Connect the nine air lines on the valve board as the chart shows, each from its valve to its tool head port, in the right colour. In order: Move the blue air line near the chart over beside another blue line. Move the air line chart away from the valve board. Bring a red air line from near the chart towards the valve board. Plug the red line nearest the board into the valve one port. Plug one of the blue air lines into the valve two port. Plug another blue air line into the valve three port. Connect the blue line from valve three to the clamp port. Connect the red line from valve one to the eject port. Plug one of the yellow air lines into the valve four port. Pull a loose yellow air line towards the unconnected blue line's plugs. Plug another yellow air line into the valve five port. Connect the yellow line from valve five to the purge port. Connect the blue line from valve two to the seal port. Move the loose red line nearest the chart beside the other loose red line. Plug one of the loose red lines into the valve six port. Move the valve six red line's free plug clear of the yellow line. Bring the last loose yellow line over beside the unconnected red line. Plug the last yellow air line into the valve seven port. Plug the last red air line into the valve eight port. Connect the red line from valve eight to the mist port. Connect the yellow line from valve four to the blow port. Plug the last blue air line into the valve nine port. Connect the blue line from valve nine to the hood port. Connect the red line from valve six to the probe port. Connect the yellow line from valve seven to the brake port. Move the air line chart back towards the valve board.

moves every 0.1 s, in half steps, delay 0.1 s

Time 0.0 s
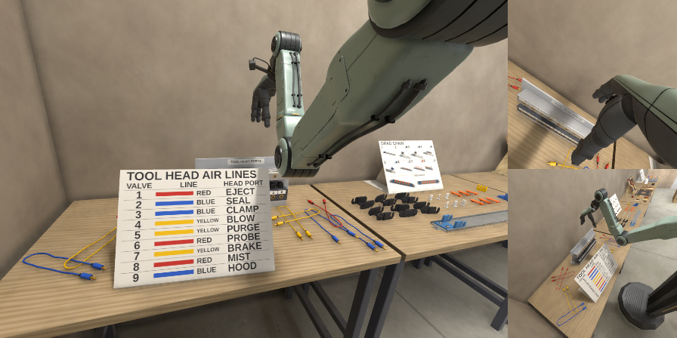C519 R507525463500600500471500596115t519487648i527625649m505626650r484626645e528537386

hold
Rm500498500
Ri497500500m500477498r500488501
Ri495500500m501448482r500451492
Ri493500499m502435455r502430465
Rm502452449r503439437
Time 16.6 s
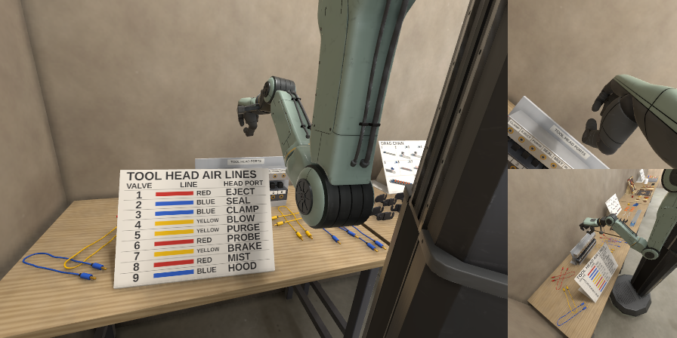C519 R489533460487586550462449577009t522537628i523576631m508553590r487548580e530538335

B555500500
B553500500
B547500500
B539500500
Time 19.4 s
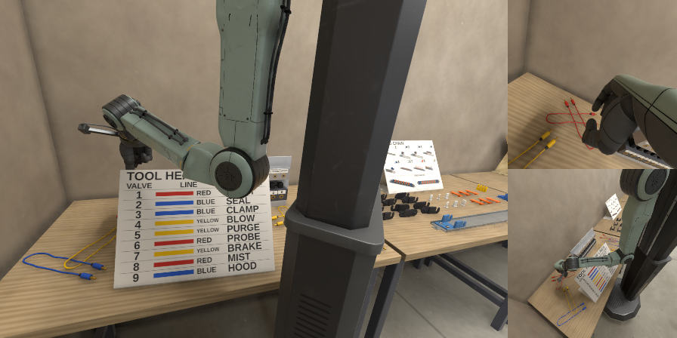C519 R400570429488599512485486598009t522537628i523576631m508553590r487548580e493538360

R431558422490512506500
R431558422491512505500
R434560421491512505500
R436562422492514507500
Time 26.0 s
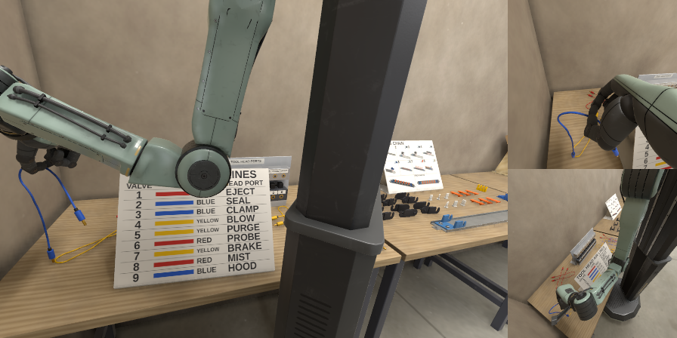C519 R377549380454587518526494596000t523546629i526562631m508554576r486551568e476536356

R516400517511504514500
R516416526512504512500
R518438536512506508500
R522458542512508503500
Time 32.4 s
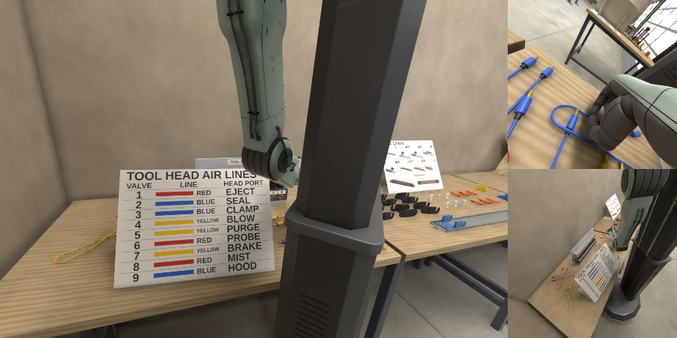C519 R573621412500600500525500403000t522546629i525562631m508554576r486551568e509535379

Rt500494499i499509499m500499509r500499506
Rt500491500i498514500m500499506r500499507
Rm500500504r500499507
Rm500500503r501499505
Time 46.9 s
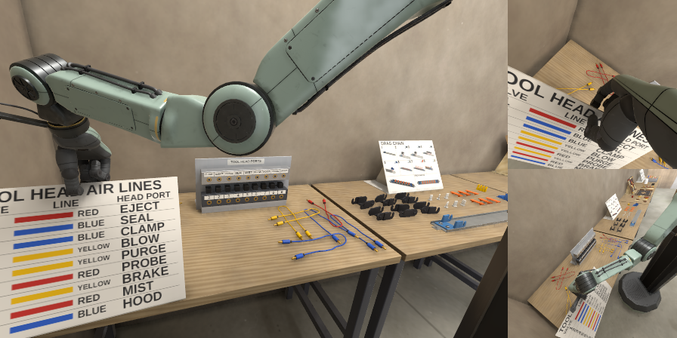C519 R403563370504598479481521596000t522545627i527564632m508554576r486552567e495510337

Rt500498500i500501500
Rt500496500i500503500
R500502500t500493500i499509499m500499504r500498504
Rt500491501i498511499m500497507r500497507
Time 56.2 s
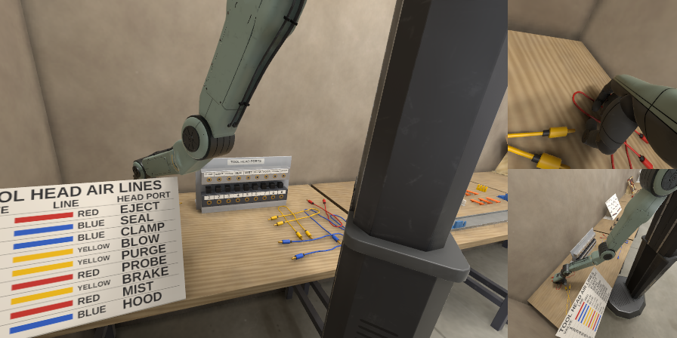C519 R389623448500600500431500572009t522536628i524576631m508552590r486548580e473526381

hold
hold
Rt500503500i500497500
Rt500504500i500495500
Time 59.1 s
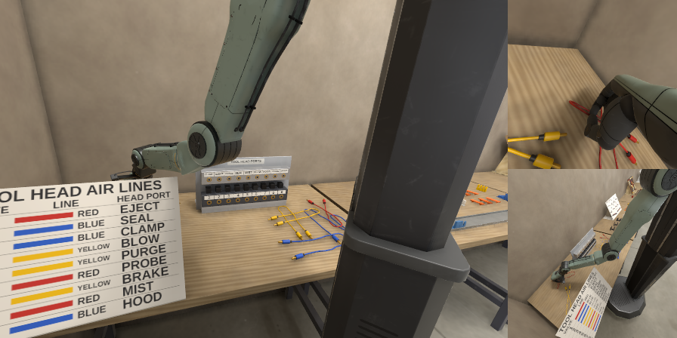C519 R389612448500600501431499572000t523547629i525563631m508553577r486550569e478529378

Rr500501499
hold
R500498500
R504474506
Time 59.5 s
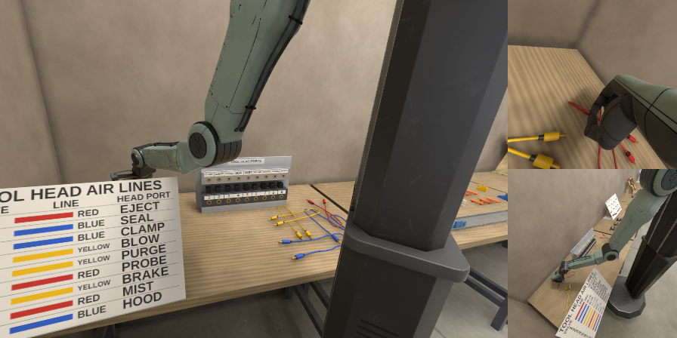C519 R389612448500600500431500572000t523547629i525563631m508554575r486552567e478529378

R510444516498500499500
R516422523
R519412525
R521400526499502497500
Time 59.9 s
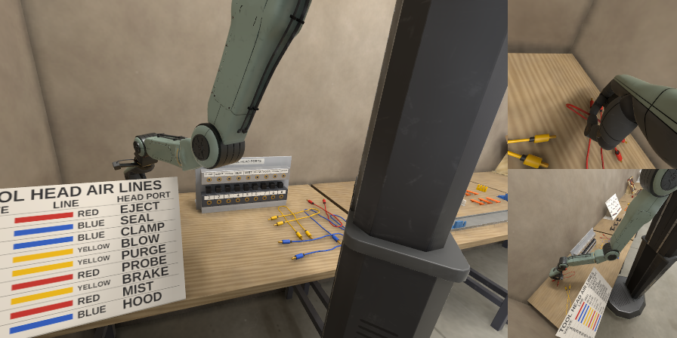C519 R391601451500600500431500572000t523547629i525563631m508554575r486552567e481530377

R520392527
R517384528
R518382527500500500500
R517380524
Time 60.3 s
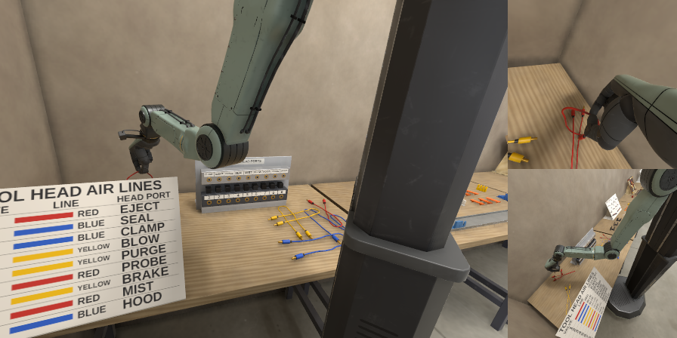C519 R396577457500600500431500573000t523547629i525563631m508554575r486552567e482530379

R517380519
R514380513500500500500
R514386509
R514396502
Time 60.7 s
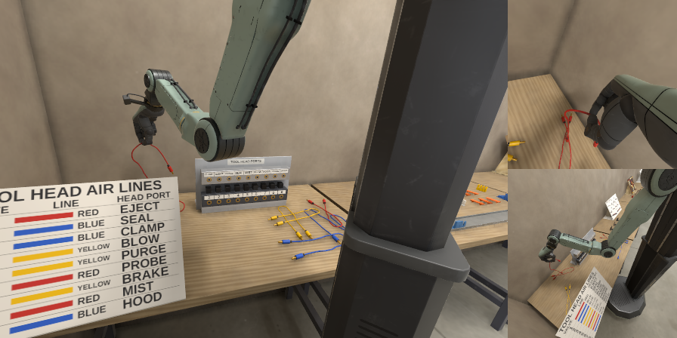C519 R399551461499600501431499573000t523547629i525563631m508554575r486552567e479527384

R513410495
R513430491
R513448486
R512468484
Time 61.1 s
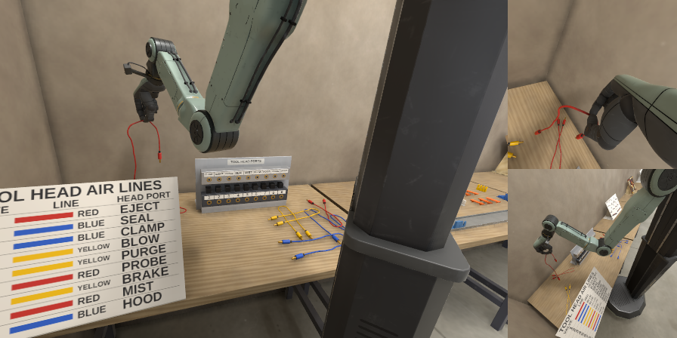C519 R403531460499600501431498573000t523547629i525563631m508554575r486552567e476524389

R510484480498498499500
R510494478
R510498478
R510502480
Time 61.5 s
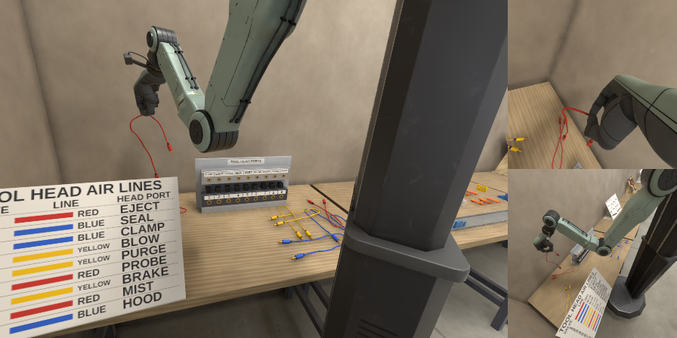C519 R405527456499600501431499572000t523547629i525563631m508554575r486552567e476524389

R509502482
R508502484499500497500
R506500487
R503500493498500499500
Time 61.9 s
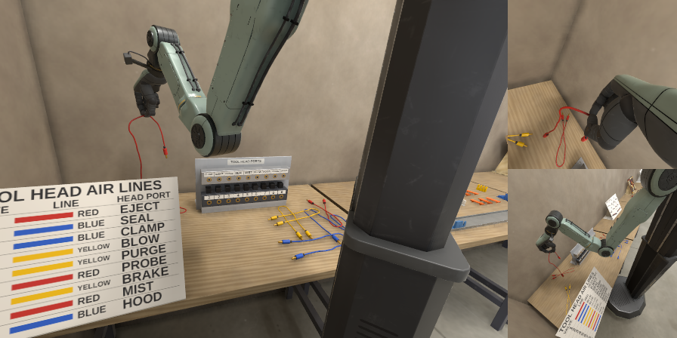C519 R407527452500600500431500572000t523547629i525563631m508554575r486552567e477526386

hold
hold
hold
B499500500
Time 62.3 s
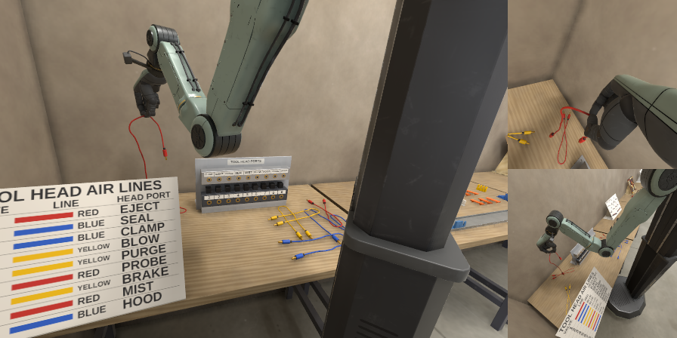C519 R408527451500600500431500572000t523547629i525563631m508554575r486552567e477526386

B492500500
B479500500
B466500500
B457500500
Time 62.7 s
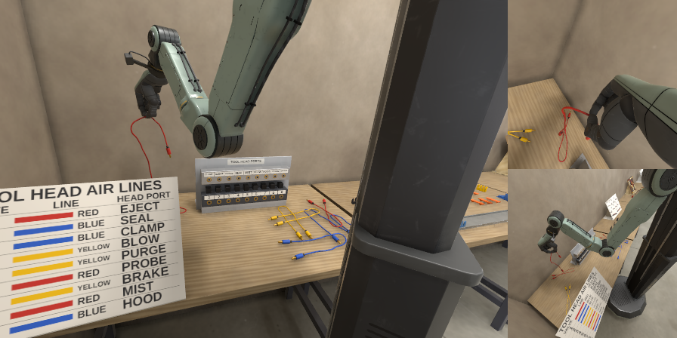C519 R410528450501600499431501572000t523547629i525563631m508554575r486552567e481526384

B451500500
R504498497 B449500500
B452500500
B458500500
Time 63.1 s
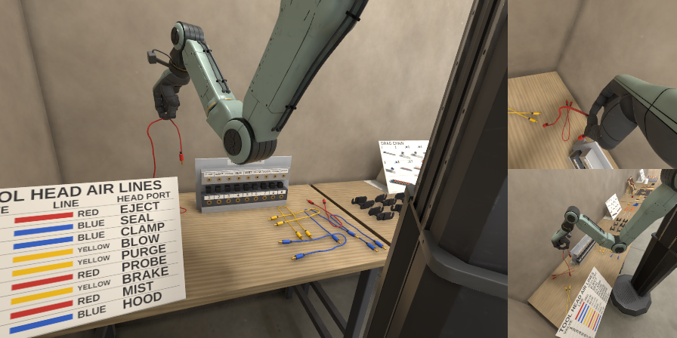C519 R431527439500600500431500572000t523547629i525563631m508554575r486552567e500526375

B468500500
B480500500
hold
hold
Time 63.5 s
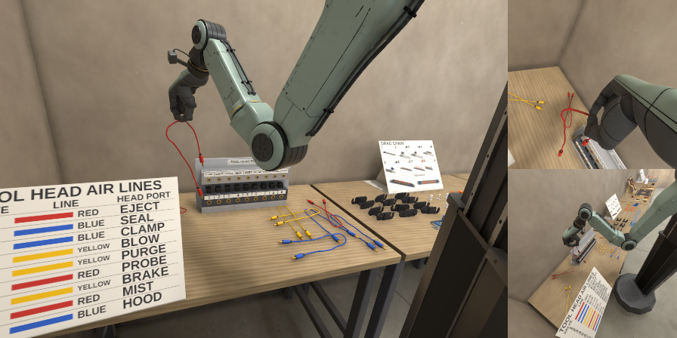C519 R444526432500600500431500572000t523547629i525563631m508554575r486552567e513526368

hold
hold
hold
hold
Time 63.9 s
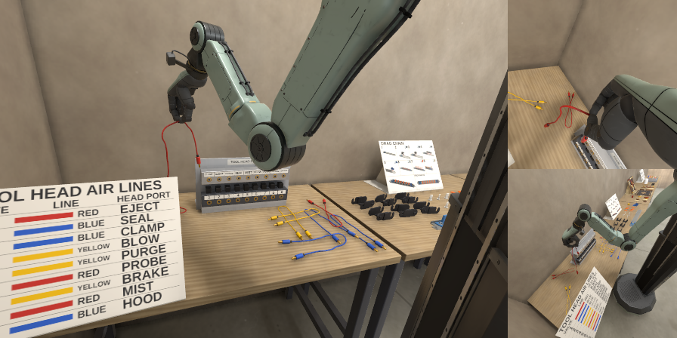C519 R443528433500600499431501572000t523547629i525563631m508554575r486552567e513526368

hold
hold
hold
R501500498
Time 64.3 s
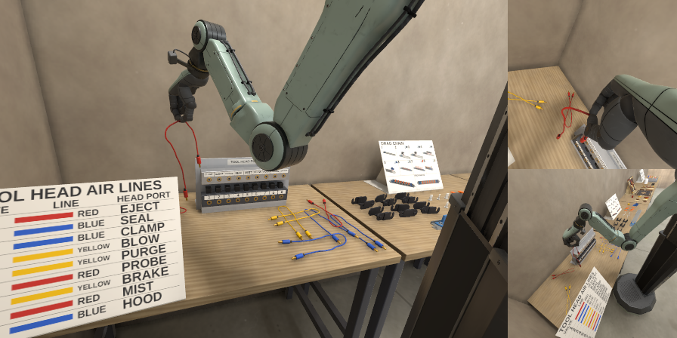C519 R443527433500600500431500572000t523547629i525563631m508554575r486552567e513526368

R504498495
R504498495
R504500497
R504500497
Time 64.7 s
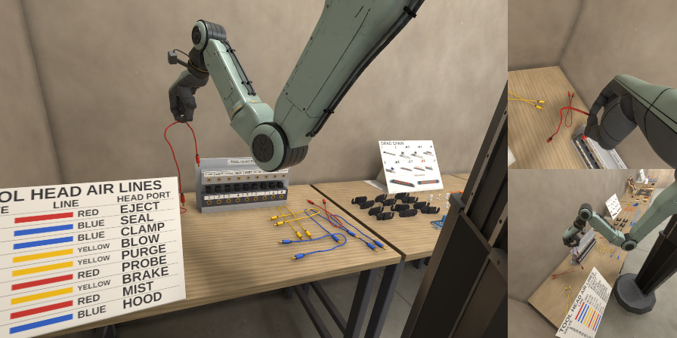C519 R444527432500600500431500572000t523547629i525563631m508554575r486552567e513526368

R504498497
R504498495
R504498495
R504498495
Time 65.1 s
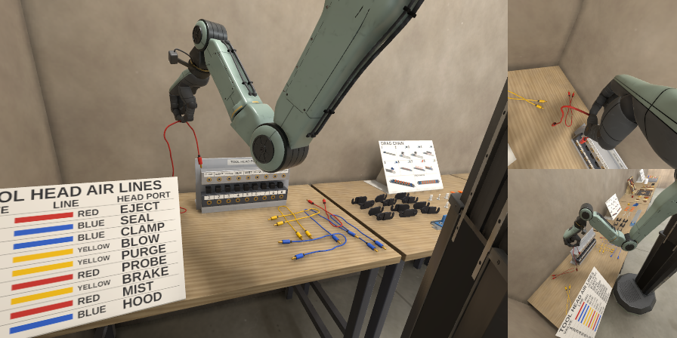C519 R445527432500600500431500572000t523547629i525563631m508554575r486552567e514527367

R504500495
R504500495502500501500
hold
R504500497
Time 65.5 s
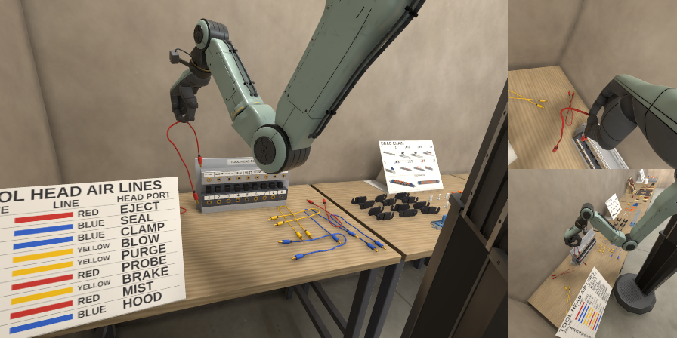C519 R445527431500600500431500572000t523547629i525563631m508554575r486552567e514527367

R504500497
hold
hold
hold
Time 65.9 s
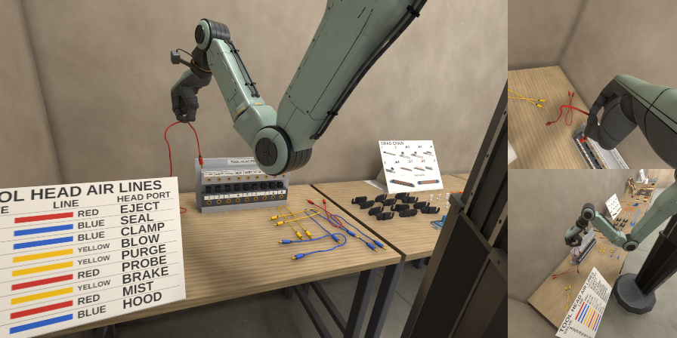C519 R446527430500600501431499572000t523547629i525563631m508554575r486552567e515527366

R501498498
B497500500
B495500500
hold
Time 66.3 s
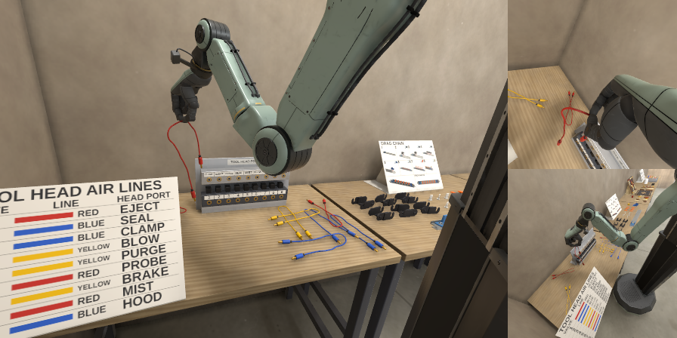C519 R446527430500600500431499572000t523547629i525563631m508554575r486552567e515527366

hold
hold
hold
hold
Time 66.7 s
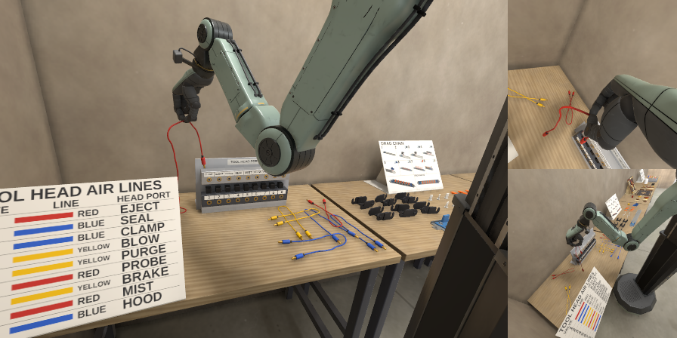C519 R447526429500600501431499572000t523547629i525563631m508554575r486552567e516527365

hold
hold
hold
hold
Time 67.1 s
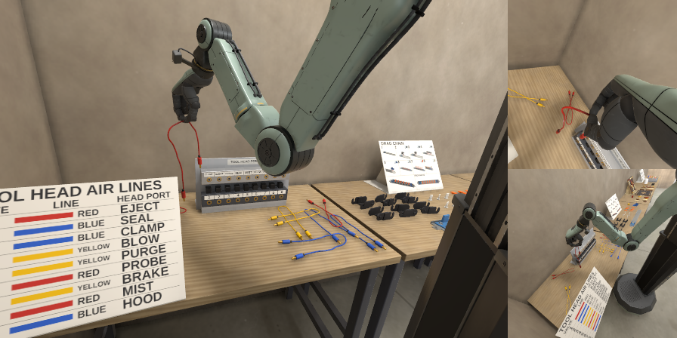C519 R447526430500600500431499572000t523547629i525563631m508554575r486552567e516527366

hold
R504500497
R509500495
R509500495
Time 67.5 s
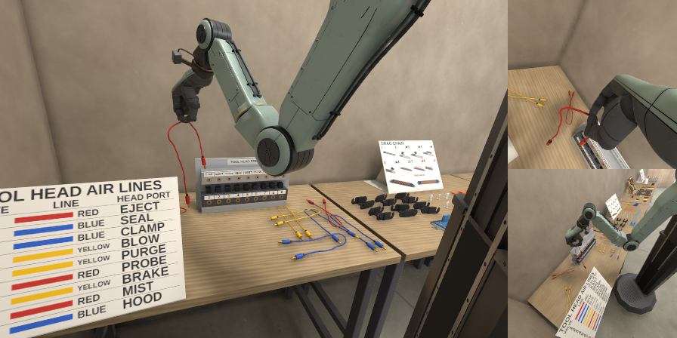C519 R447527429500600500431499572000t523547629i525563631m508554575r486552567e516528365

R509500495
R509500495
R512500494
R512500493
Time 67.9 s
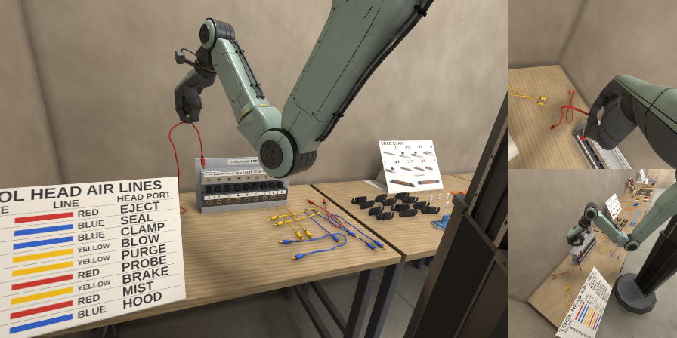C519 R450527428500600501431499572000t523547629i525563631m508554575r486552567e518528364

R512500493
R512500494
R510500494498500499500
R510500494
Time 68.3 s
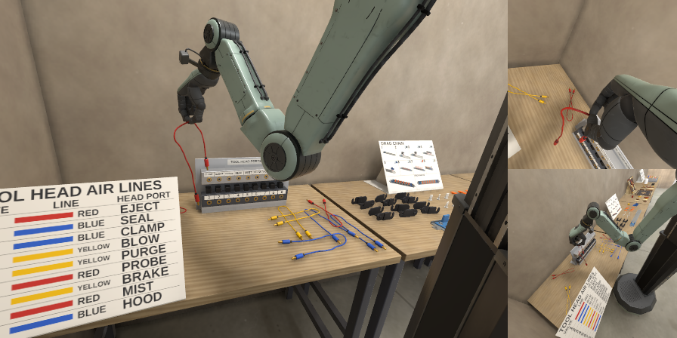C519 R452527427499600501431499572000t523547629i525563631m508554575r486552567e519529363

R511500496
R511500496
R509500495
hold
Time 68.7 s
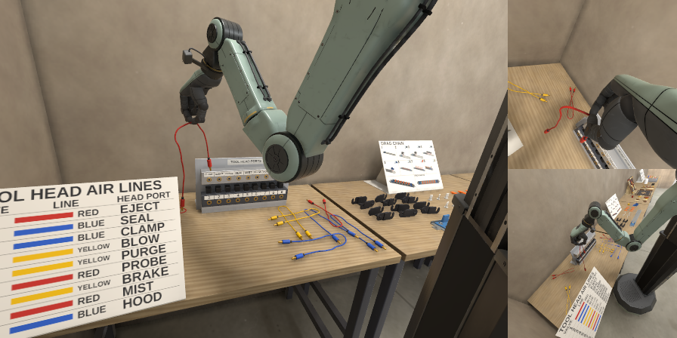C519 R455527426500600500431500572000t523547629i525563631m508554575r486552567e520530363

hold
R500500500
hold
hold
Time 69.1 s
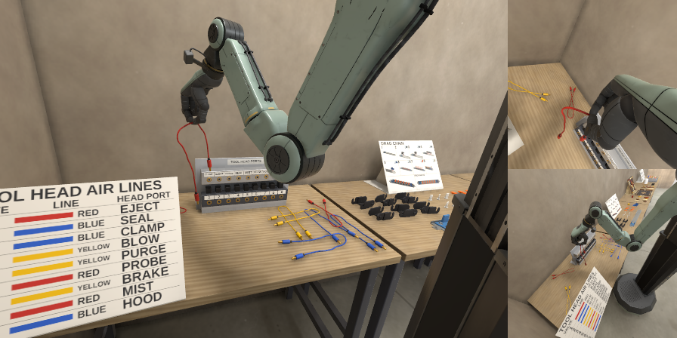C519 R455527426500600500431500572000t523547629i525563631m508554575r486552567e521530362

hold
hold
hold
B502500500
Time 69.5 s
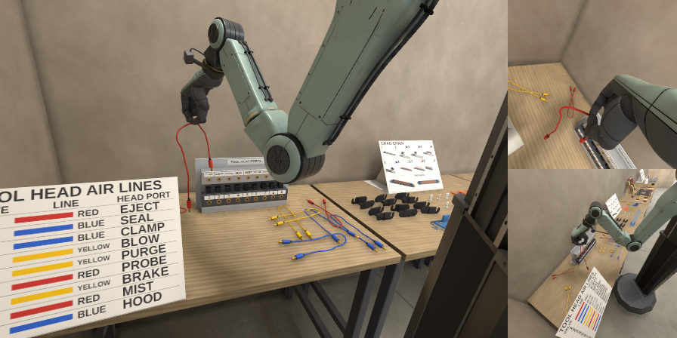C519 R455527425500600500431500572000t523547629i525563631m508554575r486552567e521530362

hold
hold
hold
hold
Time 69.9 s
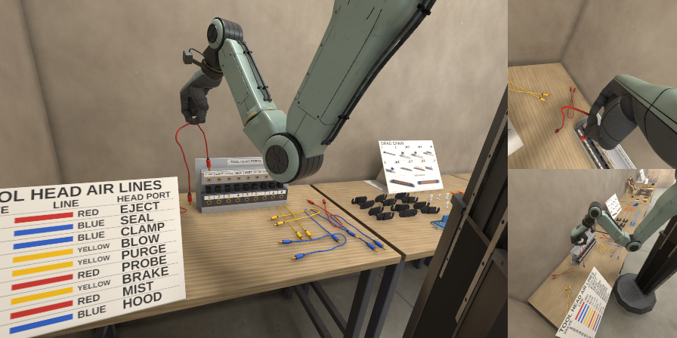C519 R455527426500600500431500572000t523547629i525563631m508554575r486552567e520530362

hold
hold
hold
hold
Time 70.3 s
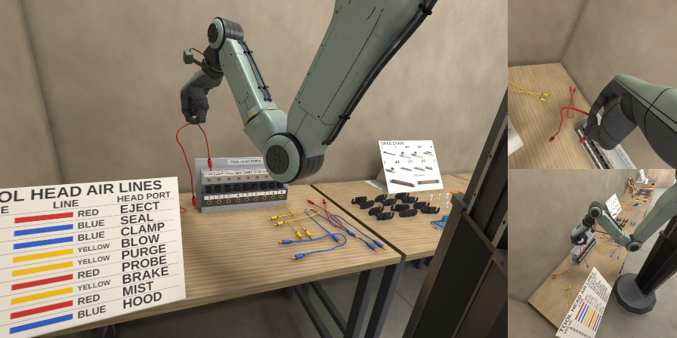C519 R455527426500600500431500572000t523547629i525563631m508554575r486552567e520530362

hold
hold
hold
hold
